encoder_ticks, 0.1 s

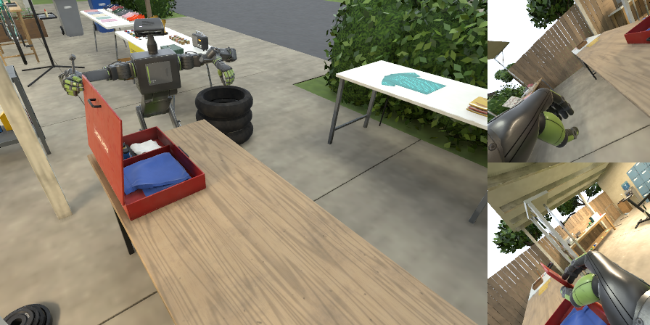R joints 96 80 -76 92 54 -22 113, 604 -456 386, 81 58 -9, 58 -79 19, 10, tips 15 34 124, 23 59 125, 6 59 125, -10 42 60, -22 40 54. L joints 96 86 -72 136 58 -78 62, 431 333 206, 34 6 -94, -92 -17 -34, 24, tips 15 -27 125, 21 -66 125, 4 -66 125, -12 -67 122, -28 -68 110. Torso joints 299. Base. Camera 2087 -431 890, -72 39 -58, 47 88 0
3140,2959,1188,3097,2662,1795,3337,10,15,34,124,23,59,125,6,59,125,-10,42,60,-22,40,54,3142,3021,1224,3599,2706,1166,2753,24,15,-27,125,21,-66,125,4,-66,125,-12,-67,122,-28,-68,110,299,0,0,2048

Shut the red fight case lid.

3110,2960,1209,3161,2526,1770,3414,8,15,36,124,23,59,124,6,58,125,-10,42,60,-21,40,54,3142,3022,1225,3599,2706,1166,2753,24,15,-27,125,21,-67,125,4,-66,125,-12,-67,122,-28,-69,110,299,0,0,2048
